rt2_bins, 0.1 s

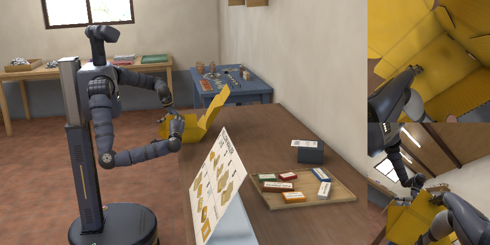R 417 -133 877, 12 88 -46, 6 46 89, 96, tips 15 -12 123, 21 101 126, 5 105 126, -13 107 122, -28 105 102. L 390 71 813, -39 3 -92, -92 6 39, 96, tips 15 36 106, 21 -130 107, 4 -131 108, -13 -131 104, -31 -125 83. Base. Camera 386 -2010 1517, 4 95 -31, 100 -6 -6

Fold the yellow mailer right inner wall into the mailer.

0 128 121 127 129 128 128 0 128 128 128 128 128 128 128 128 128 128 128 128 128 128 128 128 128 128 128 128 128 0 128 128 128 128 128 128 128 128 128 128 128 128 128 128 128 128 128 128
